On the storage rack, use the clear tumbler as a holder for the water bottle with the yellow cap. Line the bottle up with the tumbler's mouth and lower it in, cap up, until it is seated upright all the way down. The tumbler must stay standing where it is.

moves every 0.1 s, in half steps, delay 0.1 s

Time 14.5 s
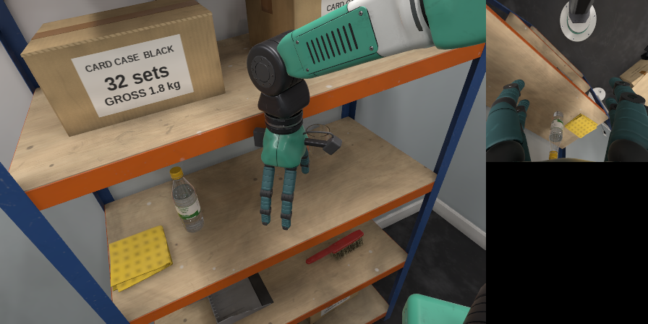C539 R507607354500600500461500408126t518426647i518574647m482574647r482426647e555519301

hold
R498500494502508503500
R495500484506522506500
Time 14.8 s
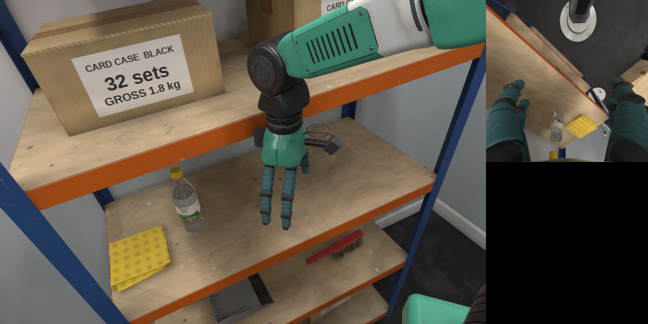C539 R507607354500600500461500408126t518426647i518574647m482574647r482426647e555519301

R492498472509542511500
R488500463511562517500
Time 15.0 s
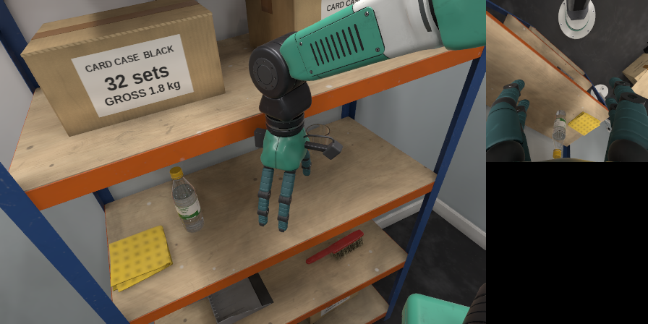C539 R507607353498600502453501412126t518426647i518574647m482574647r482426647e556519300

R486500459510576522500
R482502461504584526500
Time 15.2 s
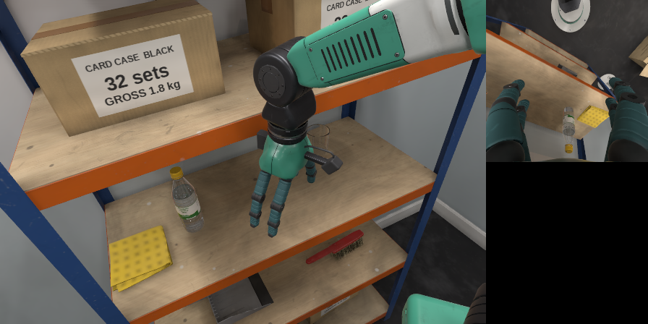C539 R505607349493599507434501424126t518426647i518574647m482574647r482426647e559518296

R478500466501586528500
R475502471497590528500
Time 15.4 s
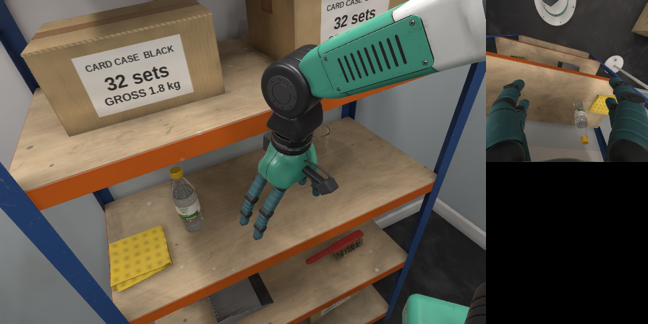C539 R503607346487598512416495445126t518426647i518574647m482574647r482426647e562517292

R471502476492590529500
R469502482488590529500
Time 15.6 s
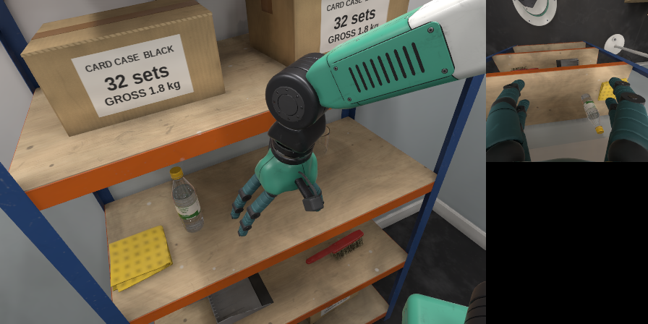C539 R501607343482597516405487472126t518426647i518574647m482574647r482426647e565517289

R467502485486590530500
R466502488483590532500
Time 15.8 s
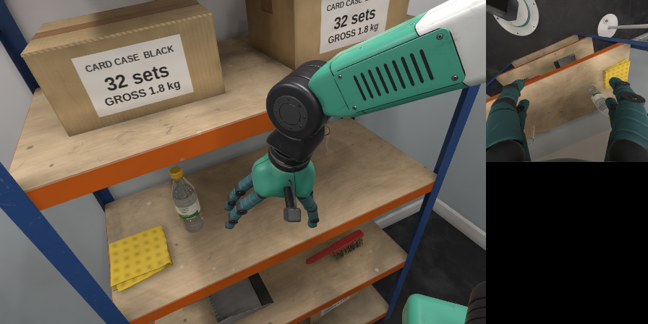C539 R498607342478596518403477501126t518426647i518574647m482574647r482426647e566517288

R466502491481588533500
R465502494478586533500
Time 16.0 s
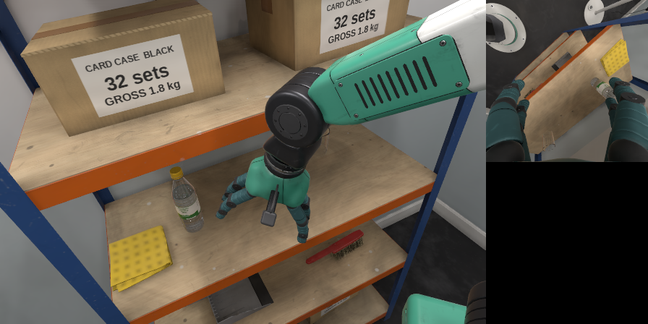C539 R494608341473594520410468531126t518426647i518574647m482574647r482426647e566517287

R465502497478582533500
R467502497478576533500
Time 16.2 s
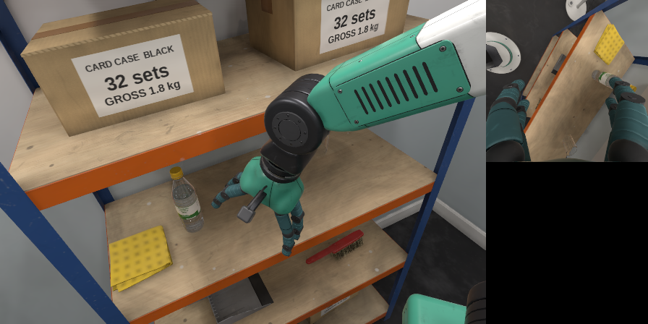C539 R491608340469593522427462557126t518426647i518574647m482574647r482426647e566517287

R473500498482562528500
R481498500485546521500
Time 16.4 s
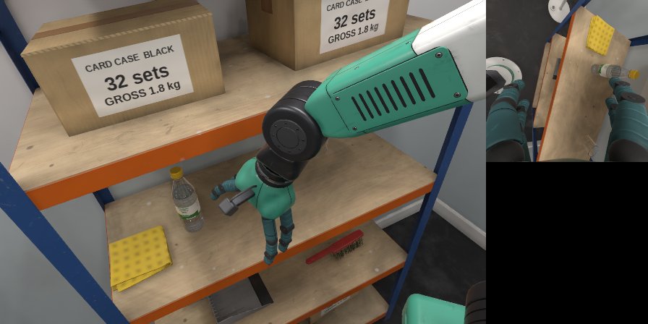C539 R488608340465591524447460575126t518426647i518574647m482574647r482426647e566517288

R487498501491528513500
R494500502495512508500
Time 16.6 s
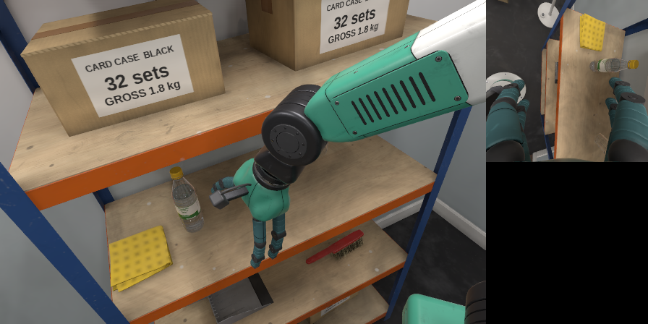C539 R486608340462589525460460583126t518426647i518574647m482574647r482426647e566517288

hold
hold
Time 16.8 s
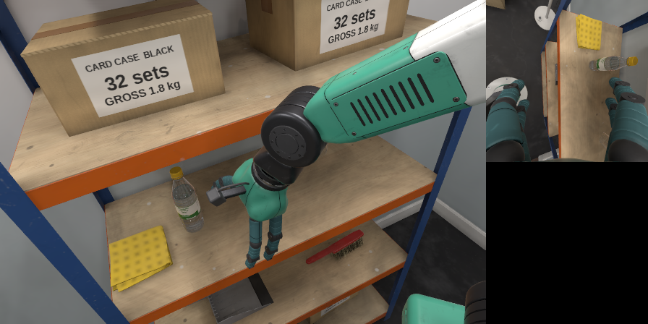C539 R485608340461589525464461585126t518426647i518574647m482574647r482426647e565517288

hold
R500504500
R500510500e500510500
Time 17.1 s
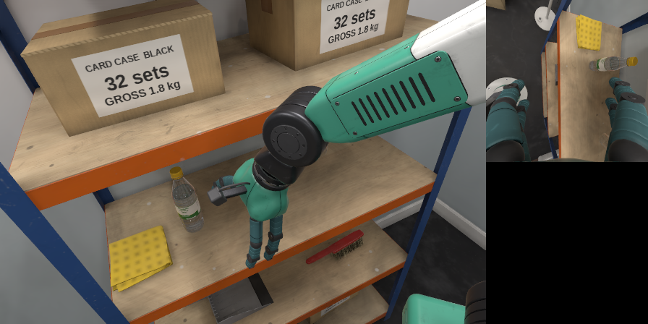C539 R485608340461589525464461584126t518426647i518574647m482574647r482426647e566517288

R500520500e500522500
R500532500e502534499
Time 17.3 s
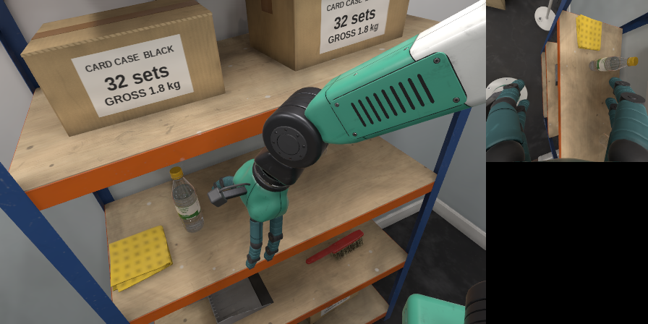C539 R485608340461589525464460584126t518426647i518574647m482574647r482426647e565517288

R500542500e500542500
R500552500e497546502
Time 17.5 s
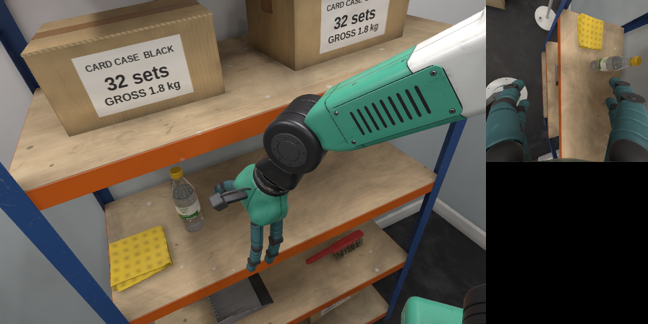C539 R485611340461589525464461584126t518426647i518574647m482574647r482426647e565520288

R500558500e495548503
R500556500e495548503
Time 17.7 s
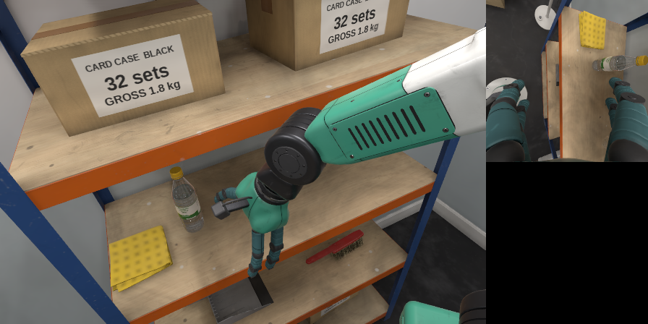C539 R485616340461589525464460584126t518426647i518574647m482574647r482426647e565525288

R500552500e498548501
R500548500e500548500
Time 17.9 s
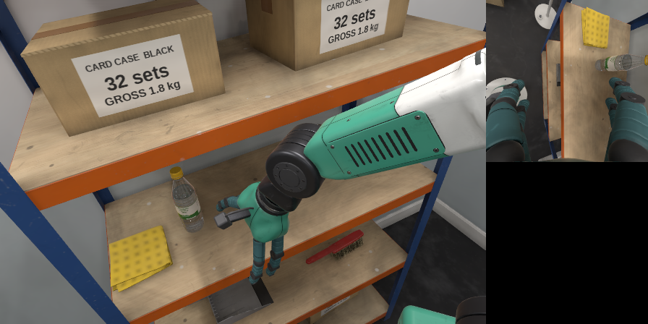C539 R485622340461589525464461584126t518426647i518574647m482574647r482426647e565529288

R500548500e500548500
R500546500e502548499
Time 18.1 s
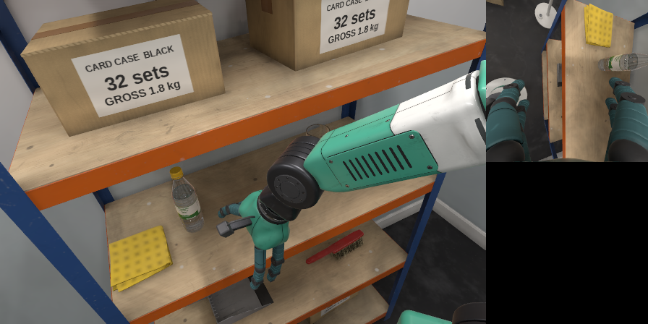C539 R485626340461589525464460584126t518426647i518574647m482574647r482426647e565534288

R500546500e502548499
R500548500e500548500
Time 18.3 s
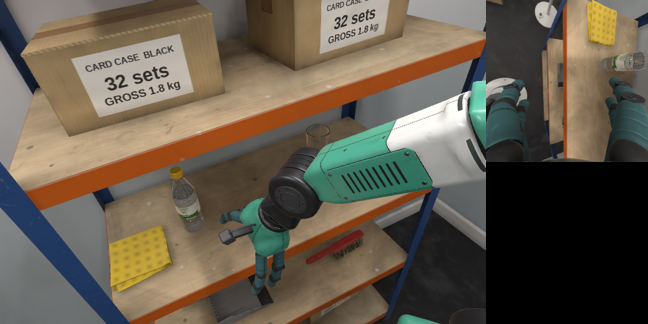C539 R485631340461589525464461584126t518426647i518574647m482574647r482426647e565538288

R500546500e500546500
R500544500e502546499
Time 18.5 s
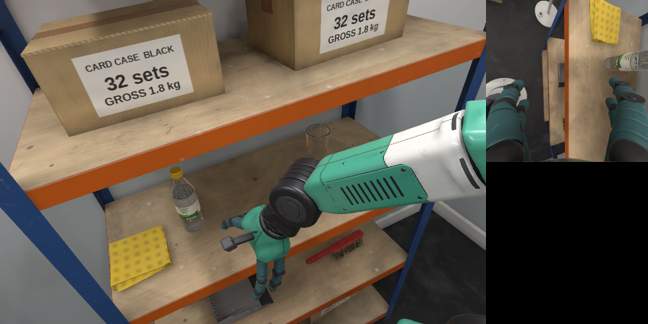C539 R485635340461589525464460584126t518426647i518574647m482574647r482426647e565543288

R500544500e502546499
R500546500e500548500
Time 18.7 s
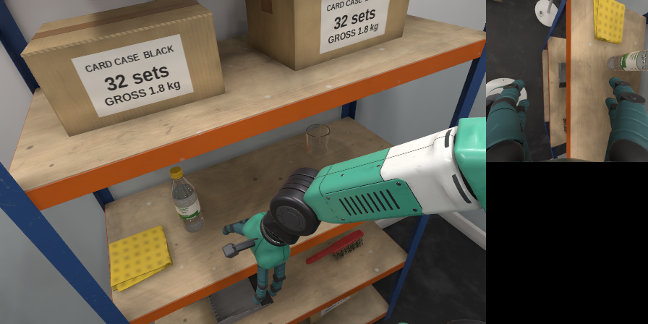C539 R485640340461589525464460584126t518426647i518574647m482574647r482426647e565547288

R500548500e500548500
R500548500e500548500
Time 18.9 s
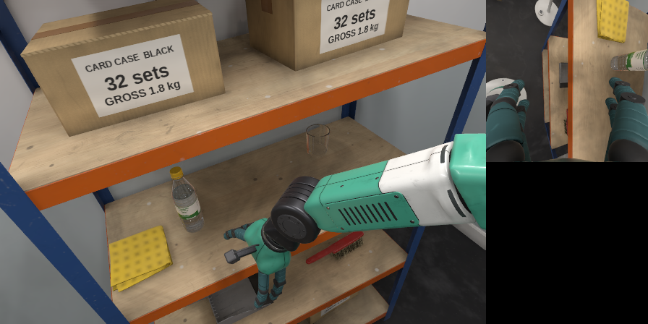C539 R485644340461589525464460584126t518426647i518574647m482574647r482426647e565552288

R502548499e500548500
R500548500e500548500
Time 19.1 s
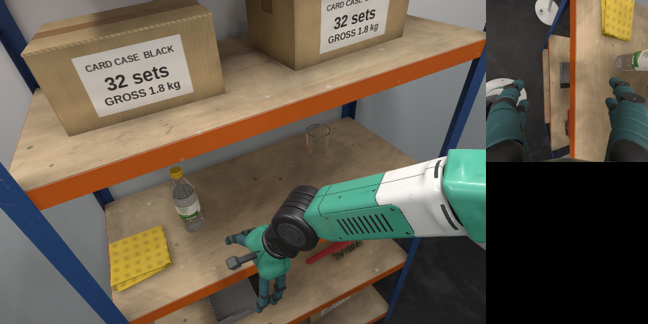C539 R485649340461589525464461584126t518426647i518574647m482574647r482426647e565556288

R500548500e500548500
R500546500e500548500
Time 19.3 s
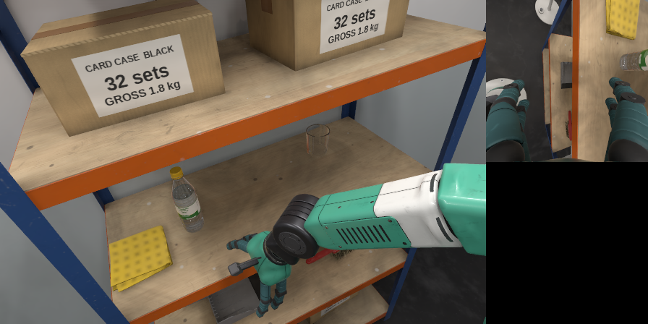C539 R485653340461589525464461584126t518426647i518574647m482574647r482426647e565561288

R500546500e502548499
R500542500e503548498
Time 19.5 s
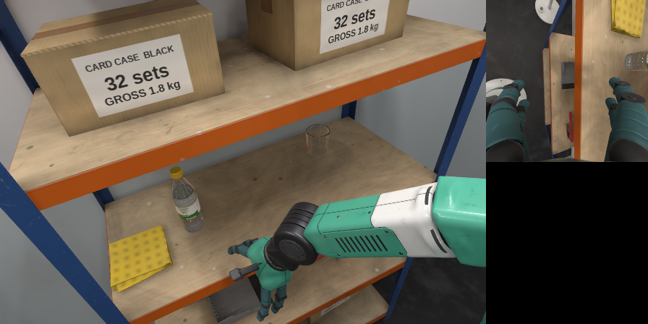C539 R485658340461589525464461584126t518426647i518574647m482574647r482426647e565565288

R500534500e505548497
R500524500e505534497
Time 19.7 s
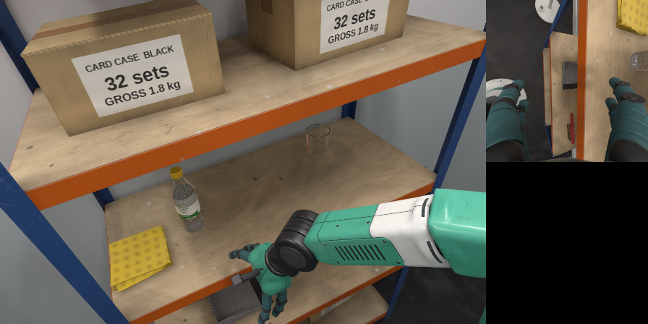C539 R485662340461589525464460584126t518426647i518574647m482574647r482426647e565570288

hold
hold
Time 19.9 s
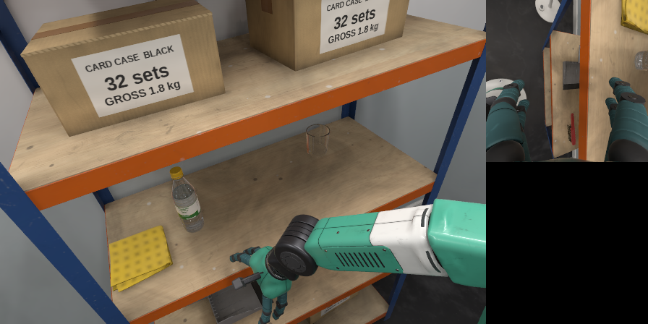C539 R485665340461589525464461584126t518426647i518574647m482574647r482426647e566574288

hold
hold
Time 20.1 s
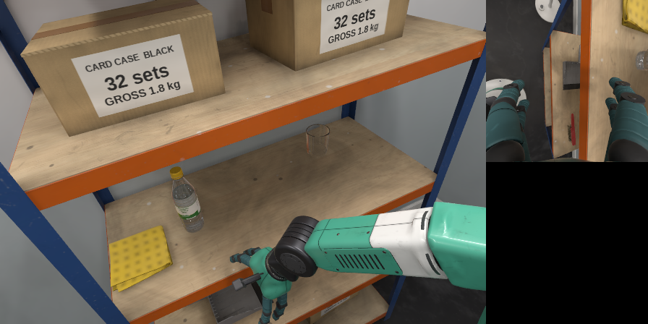C539 R485665340461589525464460584126t518426647i518574647m482574647r482426647e566574288

hold
R491496508494518506500
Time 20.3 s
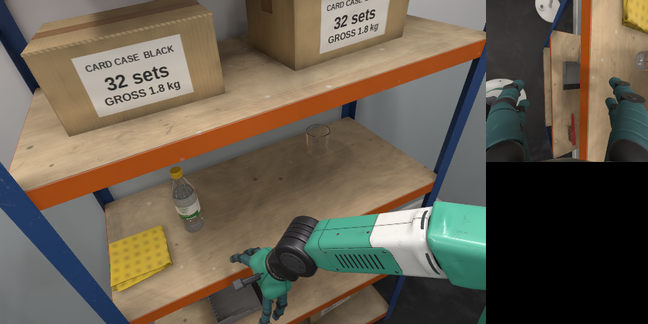C539 R485665340461589525464460584126t518426647i518574647m482574647r482426647e566574288

R480488517488536515500
R471480528479560527500
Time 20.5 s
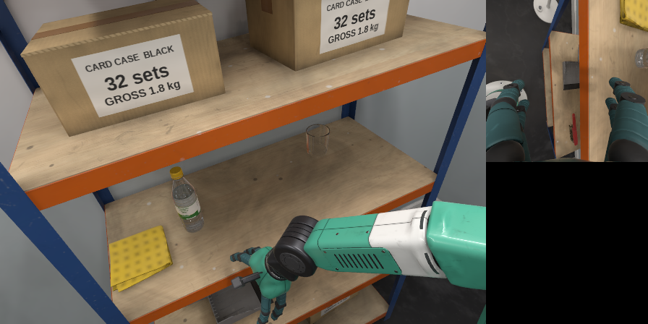C539 R484664341461588526470462587126t518426647i518574647m482574647r482426647e565574288

R465476534474574538500
R466474540471582547500
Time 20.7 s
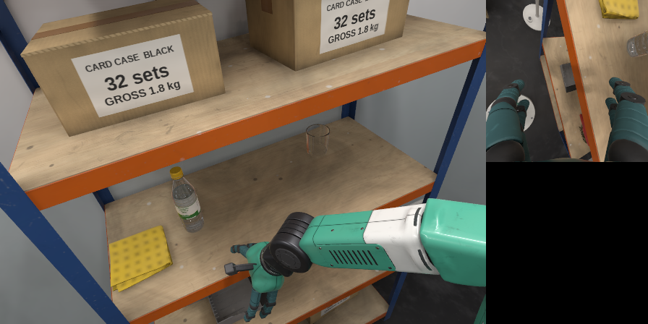C539 R481662344458586528492466594126t518426647i518574647m482574647r482426647e564574289

R465474546471582554500
R464476556476574563500
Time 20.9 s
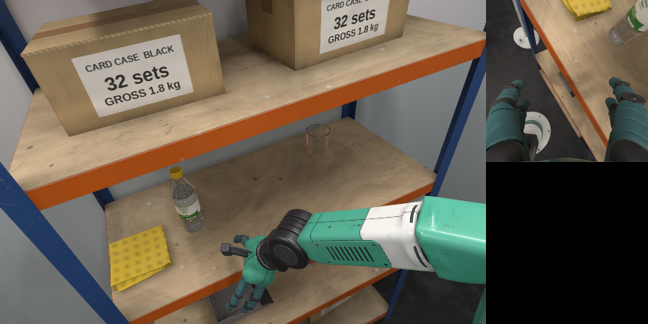C539 R478660348453582532523477594126t518426647i518574647m482574647r482426647e563574289

R463478564486564564500
R465480565503542557500
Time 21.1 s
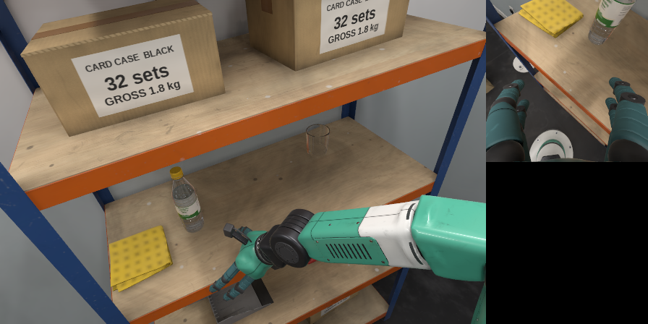C539 R474657354445574538548491587126t518426647i518574647m482574647r482426647e563575290

R468480558516520547500
R472480556527508542500
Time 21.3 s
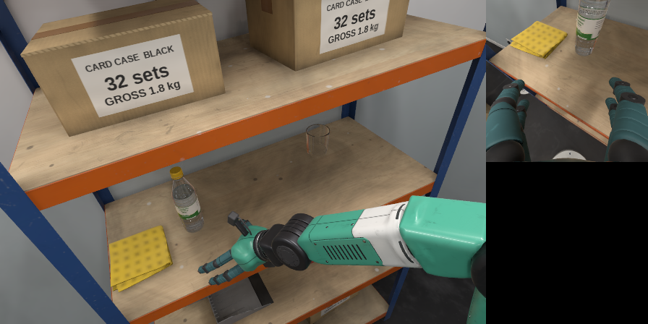C539 R470655360438563547560500580126t518426647i518574647m482574647r482426647e561575292

R470480562535506544500
R471480570540508548500
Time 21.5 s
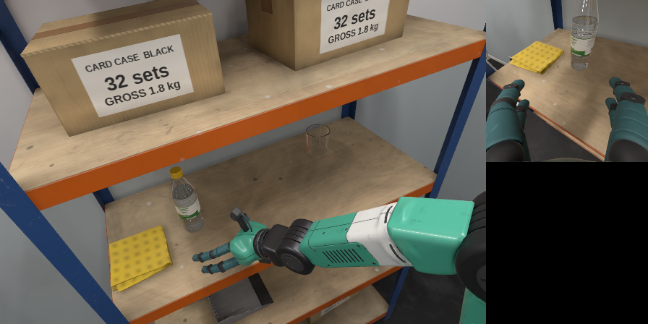C539 R467652366431550553562501579126t518426647i518574647m482574647r482426647e558575294

R476480570543510549500
R482484561539508546500
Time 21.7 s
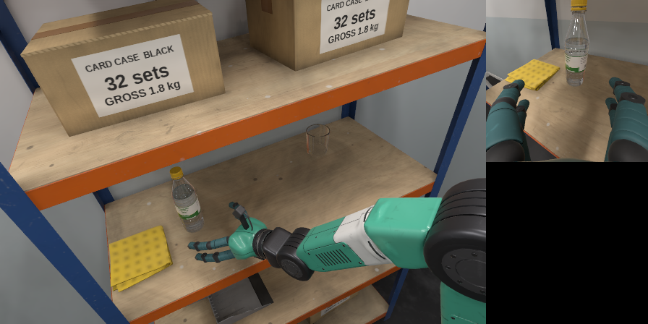C539 R465650373427531561564500577126t518426647i518574647m482574647r482426647e553576298

R490490544533506536500
R495496529524504527500
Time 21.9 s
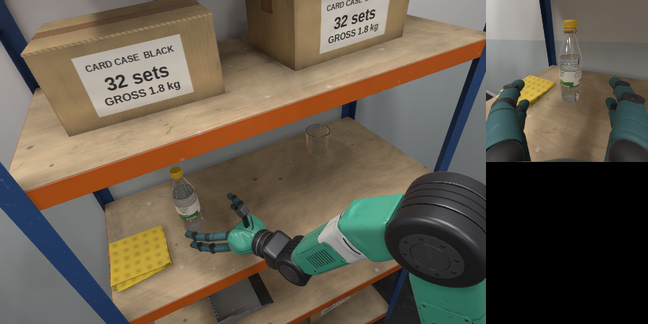C539 R463648378425513565566500575126t518426647i518574647m482574647r482426647e546579305

R498498515514502515500
hold
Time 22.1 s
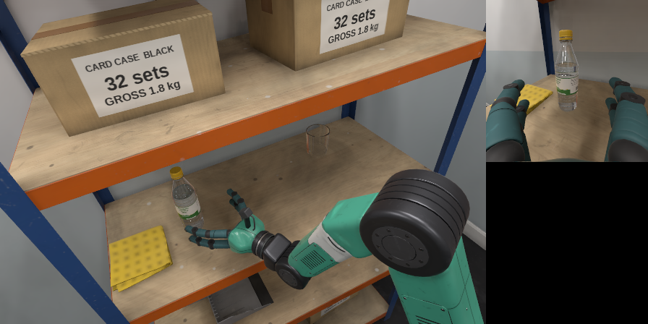C539 R463647381425502567567500575126t518426647i518574647m482574647r482426647e541582311

hold
hold
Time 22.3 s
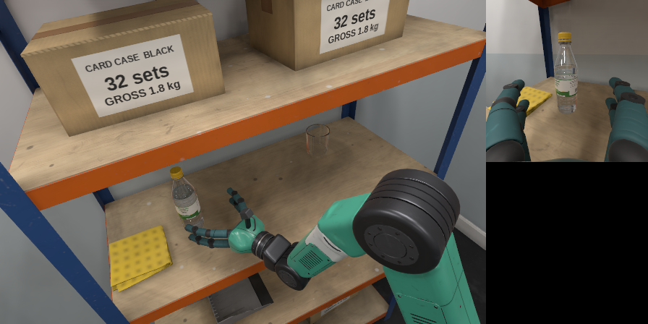C539 R463647381425500567567500575126t518426647i518574647m482574647r482426647e539583312

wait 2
R483500514t500505500i500495500m500495500r500505500
R464500530t500511500i500489500m500489500r500511500
